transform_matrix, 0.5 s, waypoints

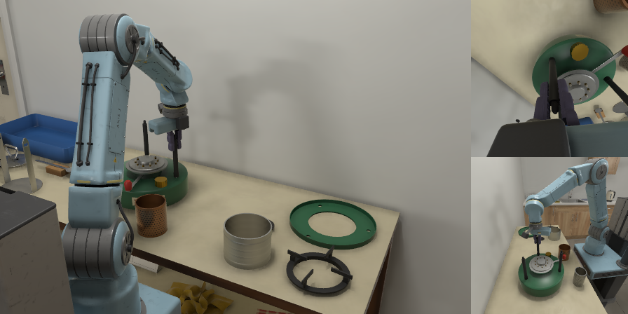R 522 123 168, 0 0 -100, -94 34 0, 12. Camera -472 -569 668, 81 41 -41, 46 -89 1
matrix: -0.341 -0.940 -0.001 0.522 -0.940 0.341 -0.002 0.123 0.003 0.001 -1.000 0.168; gripper: 0.012

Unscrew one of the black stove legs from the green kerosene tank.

matrix: 0.689 -0.724 0.001 0.521 -0.724 -0.689 -0.003 0.130 0.003 0.001 -1.000 0.168; gripper: 0.000
